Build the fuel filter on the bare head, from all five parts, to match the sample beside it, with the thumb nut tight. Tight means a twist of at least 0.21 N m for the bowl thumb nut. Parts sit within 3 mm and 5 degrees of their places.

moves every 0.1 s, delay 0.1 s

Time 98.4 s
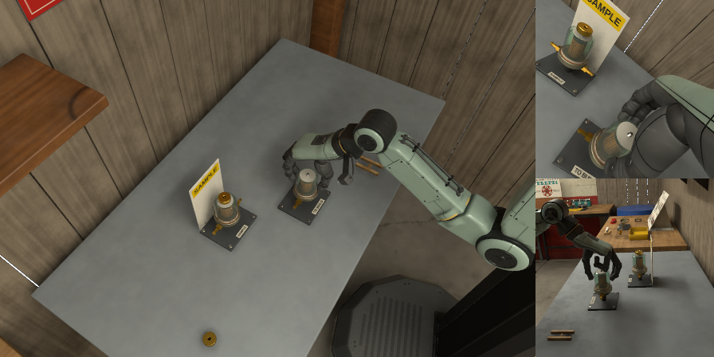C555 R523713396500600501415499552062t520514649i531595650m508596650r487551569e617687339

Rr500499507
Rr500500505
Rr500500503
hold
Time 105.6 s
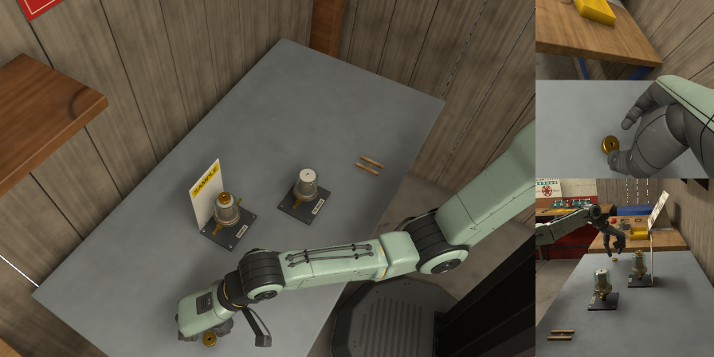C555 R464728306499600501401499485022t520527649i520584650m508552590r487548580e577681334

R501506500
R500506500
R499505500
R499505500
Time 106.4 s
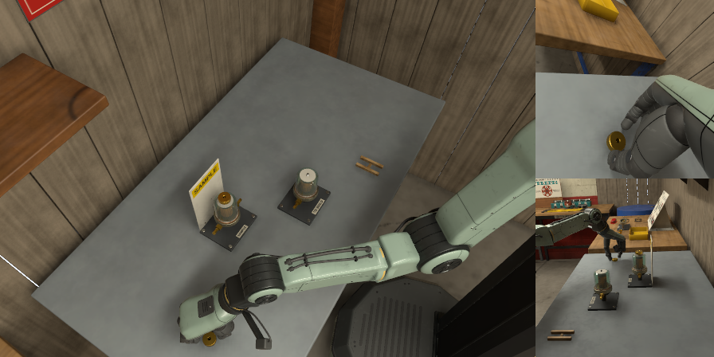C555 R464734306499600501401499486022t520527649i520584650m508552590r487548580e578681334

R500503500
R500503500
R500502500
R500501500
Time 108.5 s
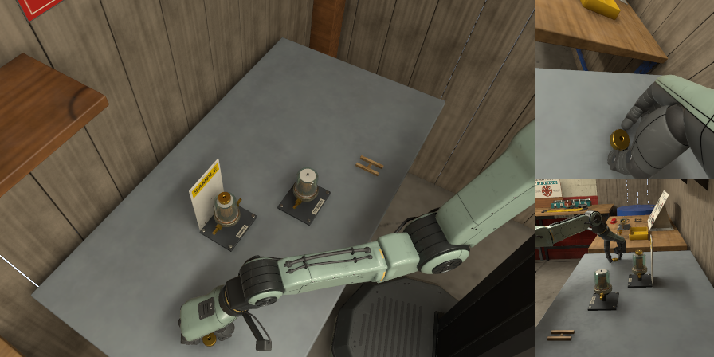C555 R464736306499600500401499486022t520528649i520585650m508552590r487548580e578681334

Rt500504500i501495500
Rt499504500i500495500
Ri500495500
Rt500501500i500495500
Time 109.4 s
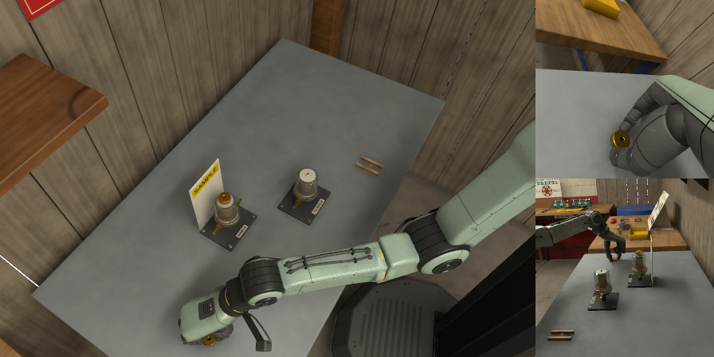C555 R464736306499600500401499486012t519533649i521577651m508552586r487548577e578681334

R500496500i502488496m500500496r500500497
R500493500t501513497i502488497m500500496r500500497
R500491500m500500496r500501497
R500489500m500500496r500501497
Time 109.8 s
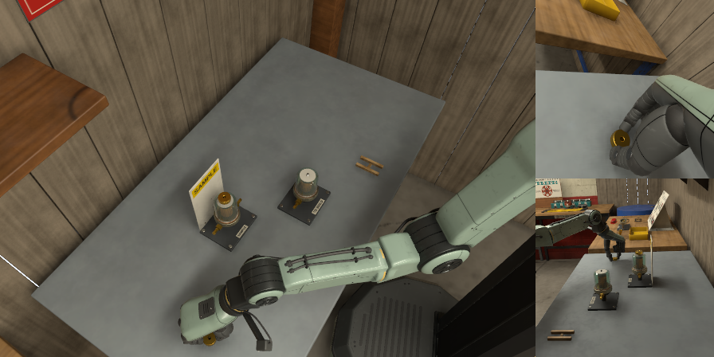C555 R464733306499600501401499486012t519534649i521577650m508552581r487548573e578681334

R499488500m500500496r500501497
R500488500
R500491500t502513497m500501498r500501498
R500496500
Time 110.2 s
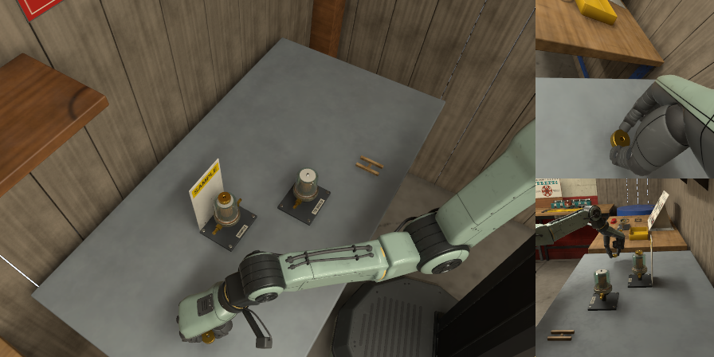C555 R464728306499600500401499486012t519534649i521577650m508553577r487550569e578681334

hold
Rm500501499r500501499
hold
R502496502
R506491505
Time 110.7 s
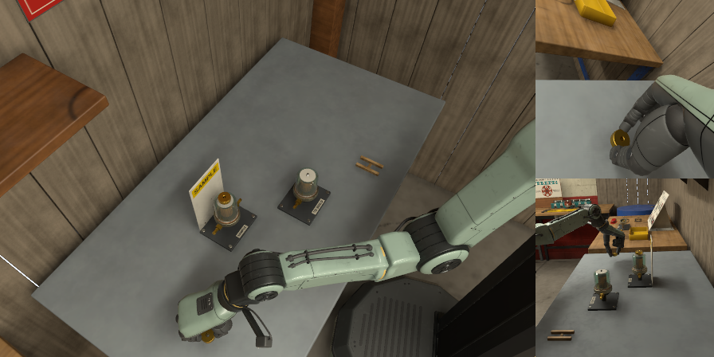C555 R465728306499600501401499485012t519534649i521577651m508554575r487551568e578681334

R510485509
R513480513
R515476516
R517473519
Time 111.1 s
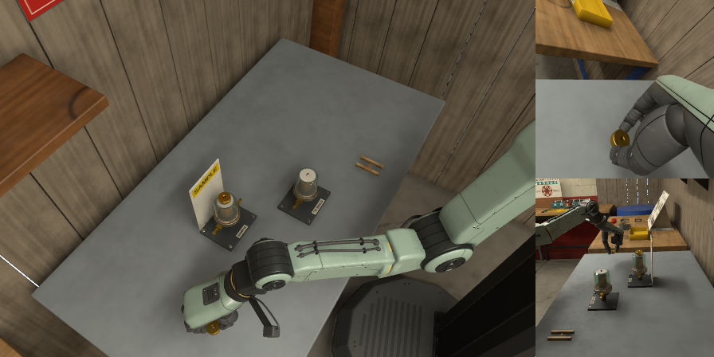C555 R469720311498600500401498486012t519534649i521577651m508554575r487551568e582683336

R518473522
R519474524
R521478526
R521481527
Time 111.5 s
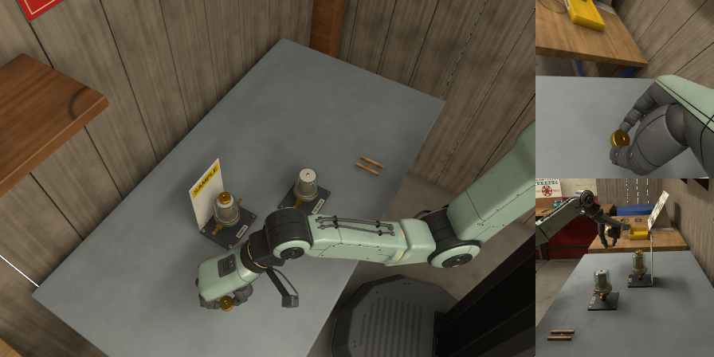C555 R478709321498600500401498486012t519534649i521577651m508554575r487551568e588684340

R522485529
R522487530
R522489531
R522489532
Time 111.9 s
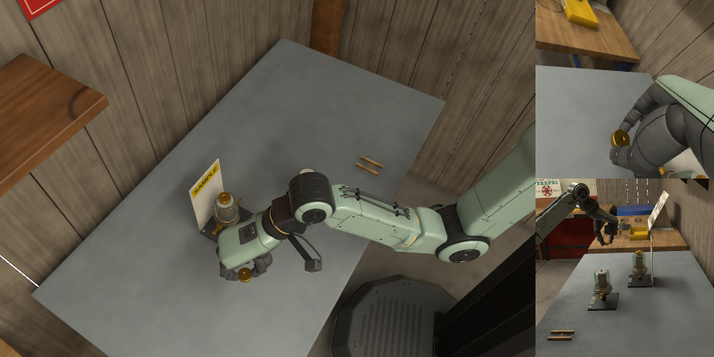C555 R487702333498600500401498486012t519534649i521577651m508554575r487551568e594686343

R522490532
R522491532
R521493533
R521493534
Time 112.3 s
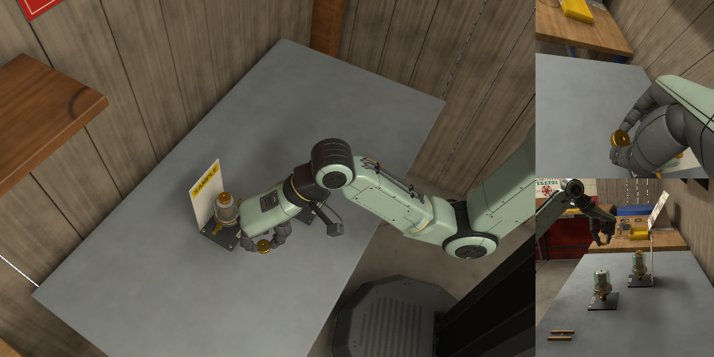C555 R497698347498600500401498486012t519534649i521577651m508554575r487551568e600687345

R521495534
R520496534
R520496535
R519497536
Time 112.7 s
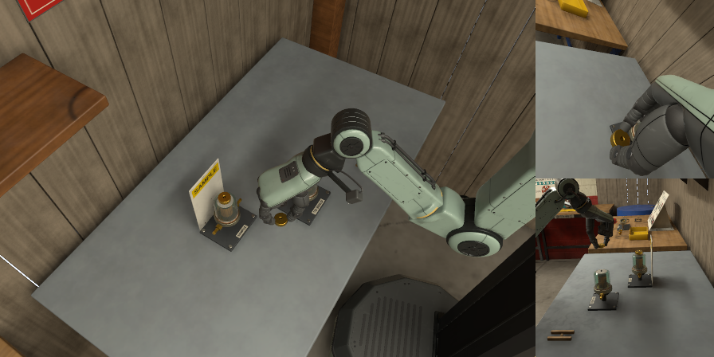C555 R507696362498600500401498485012t519534649i521577651m508554575r487551568e603687346

R518499536
R517500536
R516502536
R516503537
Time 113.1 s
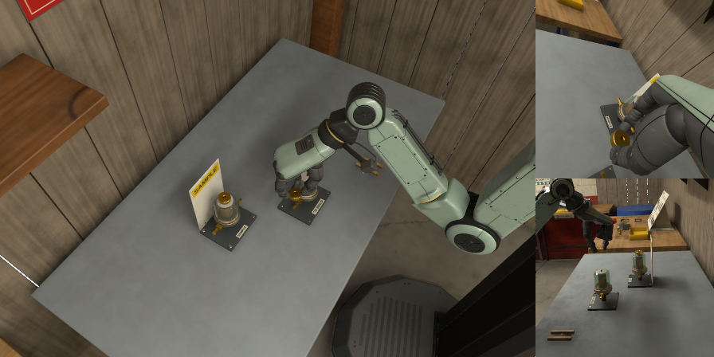C555 R515695378498600500401498485012t519534649i521577651m508554575r487551568e604687348

R514503535
R511504530
R508504524
R506503518
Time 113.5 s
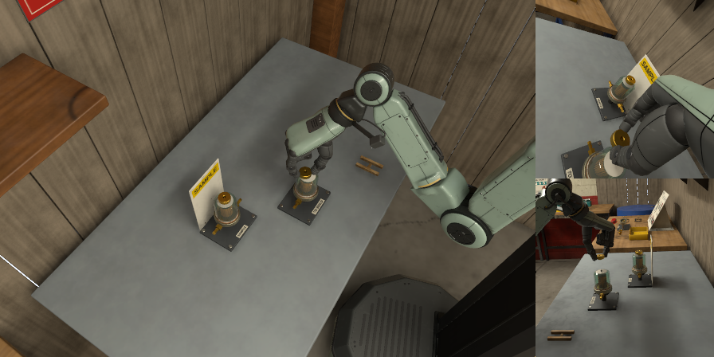C555 R521697393499600500401499485012t519534649i521577651m508554575r487551568e602686352

R504501510
R501500503
hold
R500500500
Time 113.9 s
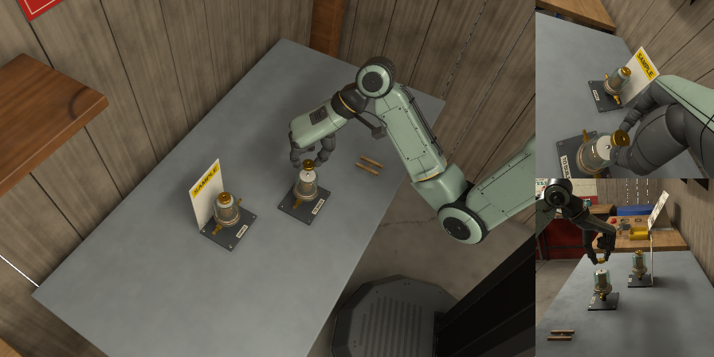C555 R522698396499600500401499485012t519534649i521577651m508554575r487551568e602686353

hold
R500501500t503512497
R501502500
R501503500
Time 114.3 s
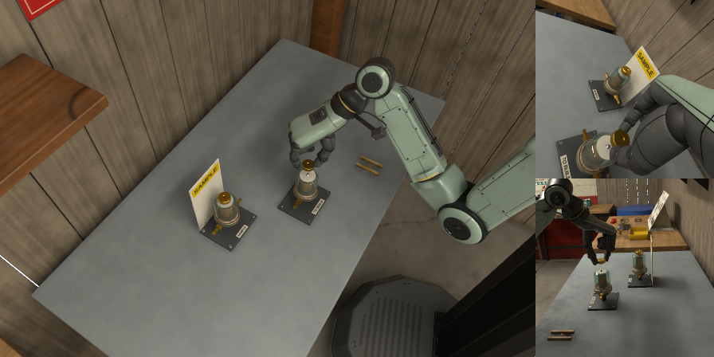C555 R522698396499600500401499485012t521534649i521577651m508554575r487551568e602686353

R500505500
R499506500
R500506500
R500505500
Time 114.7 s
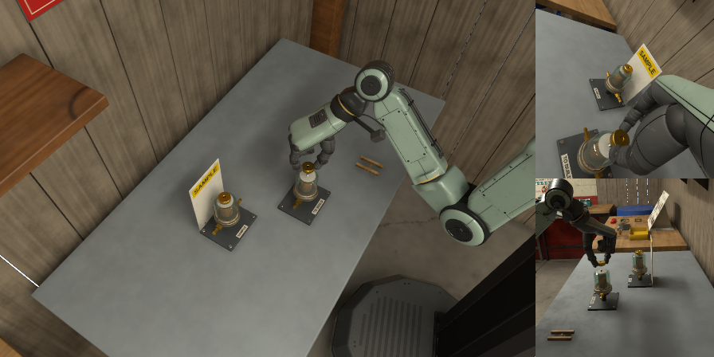C555 R522701397499600500401499485012t521534649i521577651m508554575r487551568e603687352

R500505500
R500505500
R501505500
R501504500
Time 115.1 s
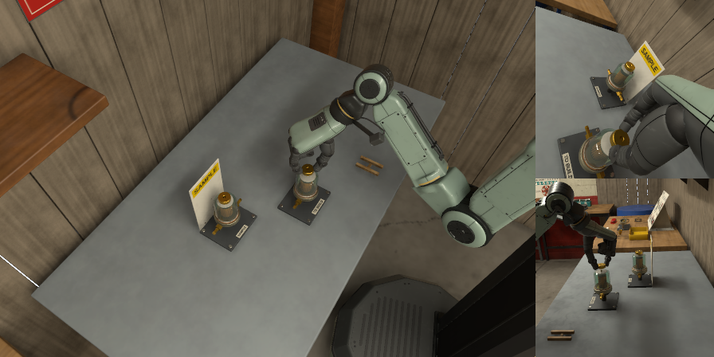C555 R522703397499600500401499486012t521534649i521577651m508554575r487551568e604687351

R500503500
Rt500512497
R500501500
R500501500
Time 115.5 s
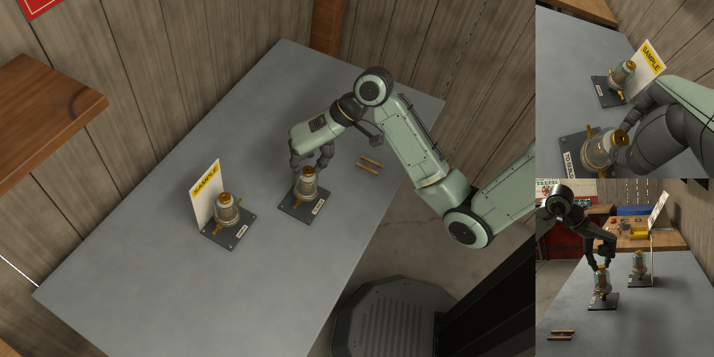C555 R522704396499600500401499485012t521534649i521577651m508554575r487551568e604687351

hold
R499501500
hold
R500500500
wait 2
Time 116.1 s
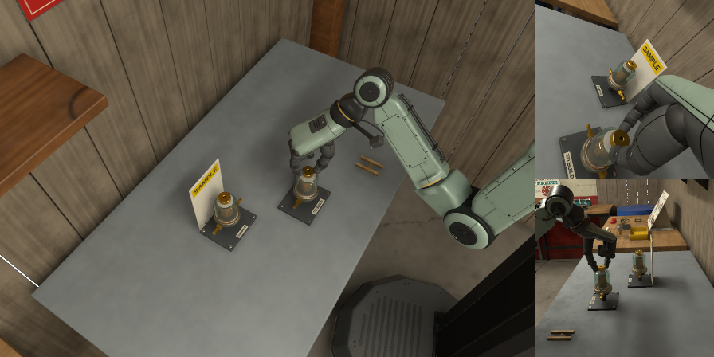C555 R522704396499600501401499486013t520534649i521576650m508554575r487551568e605687350

hold
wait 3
R500500501500504500500
R500501501500509500500
R500501500500514499500
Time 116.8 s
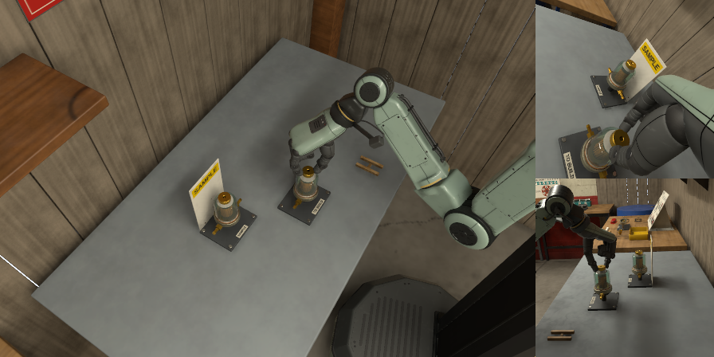C555 R522704397499600500401499490013t520534649i521576650m508554575r487551568e606687349

R500500500500517499500
R500501501500519500500
R500501501501520500500
R500501500501520500500
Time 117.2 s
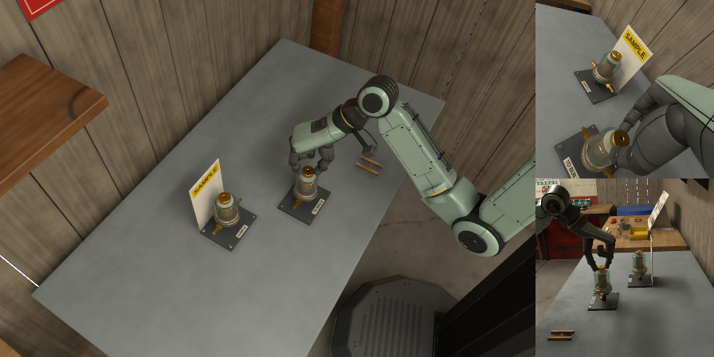C555 R523704397500600500401500517013t520534649i521576650m508554575r487551568e610687345

R500501501500520500500
R500501501500520500500
R500501501501520500500
R500501500501520500500
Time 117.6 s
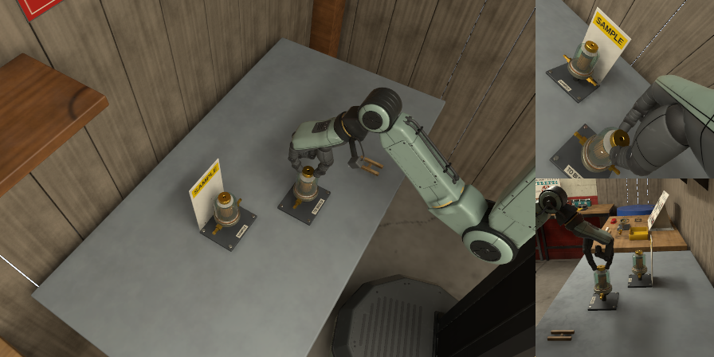C555 R523704397500600500411500546013t520533649i521576650m508554575r487551568e613687342

R500501500500520500500
R500501501500520500500
R500501501500518500500
R500501501500515500500
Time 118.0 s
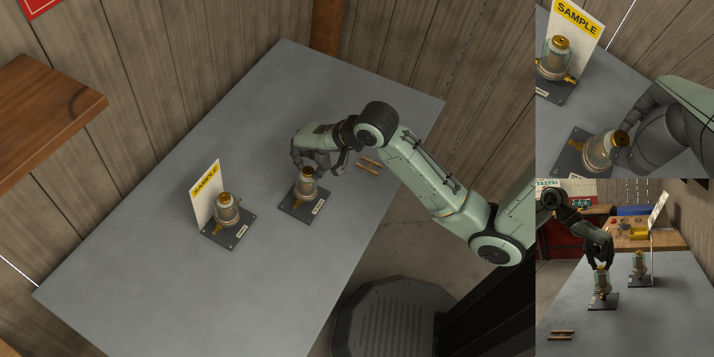C555 R523704397500600501429499571013t519533649i521576650m508554575r487551568e614687341

R500501501500512499500
R500501500500507499500
hold
hold
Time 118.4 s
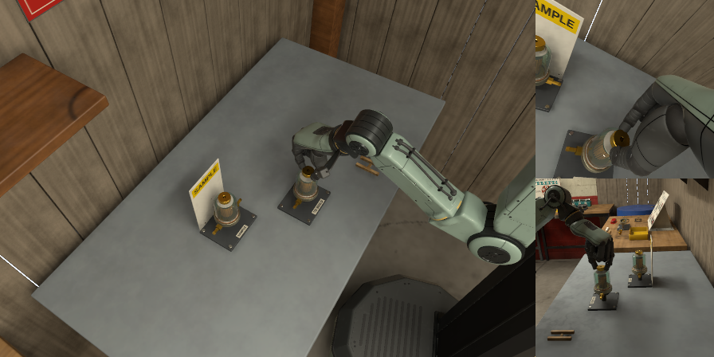C555 R523704397500600501441499581013t519533649i521576650m508554575r487551568e613687342

Rt501508498i501492498m500500501
Rt500500499i500500499m500500502r500499502
Rt499495500i500505500m500500503r500499503
Rt496497500i504504500m500500503r500499503
Rt489500500i511500500m500500503r500500503
